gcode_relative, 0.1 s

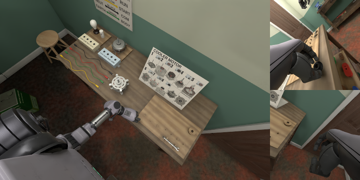R 265 -415 196, 0 0 -100, 99 -15 0, 8, tips 15 30 109, 22 63 109, 5 43 74, -11 40 66, -27 38 59. L 305 129 21, 27 -24 -93, -19 93 -30, 28, tips 15 -26 124, 22 -69 125, 5 -69 125, -11 -40 66, -27 -38 60. Base. Head 40 69. Camera 203 37 949, 28 24 -93, 65 -76 0

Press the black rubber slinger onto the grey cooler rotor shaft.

T1 G91 G1 X0.0 Y0.0 Z0.0 A0.0 B0.0 C0.0 S8.0
T2 G91 G1 X0.0 Y0.0 Z0.0 A0.0 B0.0 C0.0 S22.7
T2 M100 (thumb) -0.2 -1.3 -0.3
T2 M100 (index) -0.1 1.5 0.0
T2 M100 (middle) 0.0 1.5 0.0
